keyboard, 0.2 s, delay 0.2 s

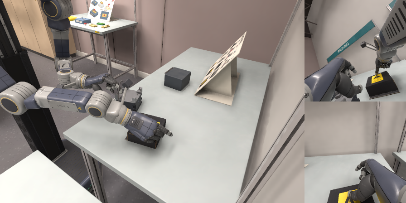R 45 459 468, 58 70 43, 69 -13 -71, 42, tips 11 10 125, 15 90 125, 6 43 74, -10 40 66, -21 39 60. L -135 404 597, 76 58 -30, -61 80 1, 24, tips 15 -20 125, 15 -74 126, 7 -43 74, -10 -40 66, -21 -39 60. Base. Camera 527, 2 58 81, 100 -3 0

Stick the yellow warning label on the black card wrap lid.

R> a18 r1 w7 q1 z6 thumb 3 -4 0 L> a1 w1
